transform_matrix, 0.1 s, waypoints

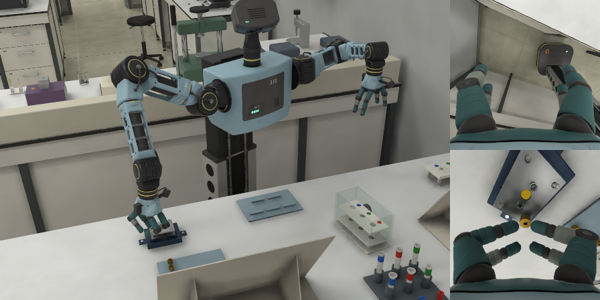R 241 -572 51, 4 -13 -99, 96 29 0, 14, tips 19 -15 109, 19 15 109, -19 14 109, -19 -14 108. L 279 402 211, 0 0 -100, 0 -100 0, 112, tips 19 66 131, 19 -66 131, -19 -66 131, -19 66 131. Base. Camera 1361 -1053 988, -72 50 -48, 59 81 -4
right matrix: -0.289 0.956 0.039 0.241 0.948 0.292 -0.130 -0.572 -0.136 -0.001 -0.991 0.051; gripper: 0.014; thumb: 0.019 -0.015 0.109; index: 0.019 0.015 0.109; middle: -0.019 0.014 0.109; ring: -0.019 -0.014 0.108
left matrix: 1.000 0.000 -0.002 0.279 0.000 -1.000 0.001 0.402 -0.002 -0.001 -1.000 0.211; gripper: 0.112; thumb: 0.019 0.066 0.131; index: 0.019 -0.066 0.131; middle: -0.019 -0.066 0.131; ring: -0.019 0.066 0.131
base: 0.000 0.000 0.000

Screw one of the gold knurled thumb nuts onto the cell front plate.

right matrix: -0.797 0.595 0.107 0.251 0.589 0.804 -0.081 -0.564 -0.134 -0.002 -0.991 0.050
left matrix: 1.000 0.001 -0.002 0.279 0.001 -1.000 0.001 0.402 -0.002 -0.001 -1.000 0.211
